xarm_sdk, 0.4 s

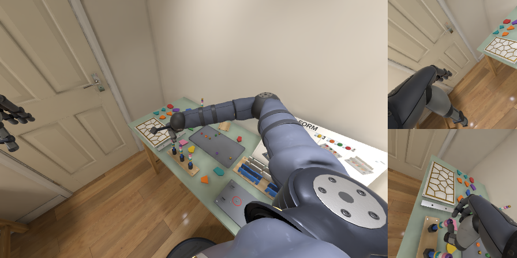R 591 -186 145, 0 1 -100, 100 -9 0, 8, tips 18 30 106, 18 62 108, 7 44 65, -10 42 57, -21 41 52. L 549 216 439, 0 0 -100, -100 0 0, 96, tips 15 12 123, 21 -106 124, 4 -106 125, -13 -107 122, -28 -104 102. Base. Head -31 44. Camera 121 -42 668, 62 -37 -69, -51 -86 0
right.set_servo_cartesian([591.0, -186.2, 145.2, 180.0, -0.3, 84.7])
right.set_gripper_position(74)
right.move_thumb(18.1, 29.6, 106.4)
right.move_index(18.1, 61.6, 108.1)
right.move_middle(6.7, 44.3, 64.8)
right.move_ring(-10.3, 41.9, 57.2)
right.move_little(-21.4, 41.3, 52.3)
left.set_servo_cartesian([549.1, 216.4, 438.6, 179.9, 0.0, -89.9])
left.set_gripper_position(850)
left.move_thumb(15.1, 12.0, 123.1)
left.move_index(21.1, -105.7, 124.2)
left.move_middle(4.0, -106.2, 125.3)
left.move_ring(-12.6, -106.9, 121.5)
left.move_little(-28.1, -104.4, 102.2)
base.move(0.0, 0.0, 0.0)
head.move(-30.8, 43.5)

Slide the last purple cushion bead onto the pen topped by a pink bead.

right.set_servo_cartesian([560.9, -235.4, 163.1, 180.0, -0.1, 82.4])
right.set_gripper_position(113)
right.move_thumb(17.1, 27.3, 106.3)
right.move_index(17.2, 66.9, 108.1)
right.move_middle(6.3, 43.8, 72.6)
right.move_ring(-10.3, 40.9, 61.2)
right.move_little(-20.9, 39.1, 57.1)
left.set_servo_cartesian([548.7, 216.5, 438.8, 179.9, 0.0, -89.9])
head.move(-30.7, 43.6)
